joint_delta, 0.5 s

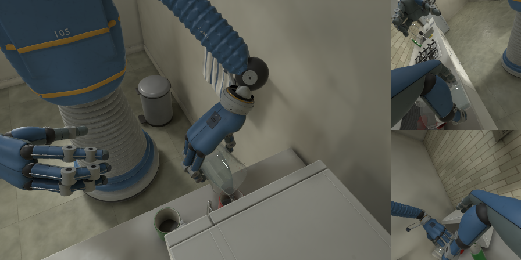R joints 129 4 1 101 -66 71 82, 742 -19 367, -1 93 -37, 90 17 39, 154, tips 26 -17 196, 37 167 199, 7 168 200, -22 168 194. L joints 116 -8 -30 67 -113 69 47, 789 302 158, 11 15 -98, -4 99 15, 98, tips 28 -11 198, 37 -134 200, 7 -136 199, -22 -138 193. Torso joints 365. Camera 1185 45 882, -56 28 -78, 44 90 0

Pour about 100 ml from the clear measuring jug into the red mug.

R500500500500499500500500 L502499500504502497497485t501466497i500518499m500510499r500504500
